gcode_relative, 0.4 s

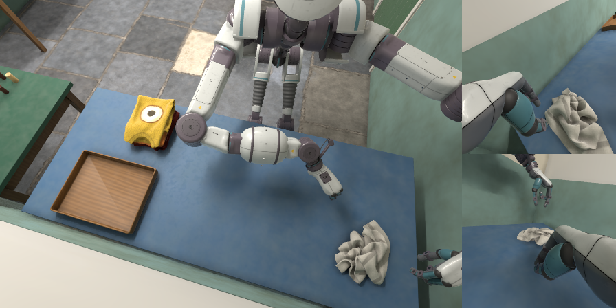R 661 238 65, 8 39 -92, 87 42 26, 0, tips 21 52 153, 26 65 155, 9 56 79. L 914 463 186, -3 -17 -99, -79 61 -8, 20, tips 21 -30 153, 22 -86 155, 9 -54 93. Base. Camera 952 -145 1053, -39 -6 -92, -11 99 -2

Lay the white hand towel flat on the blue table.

T1 G91 G1 X11.5 Y16.6 Z4.7 A-0.7 B1.4 C-2.5 S0.1
T1 M100 (thumb) -1.6 -12.1 5.6
T1 M100 (index) -2.4 11.6 5.6
T1 M100 (middle) 0.0 -1.0 6.1
T2 G91 G1 X0.0 Y0.0 Z0.0 A0.0 B0.0 C0.0 S20.3
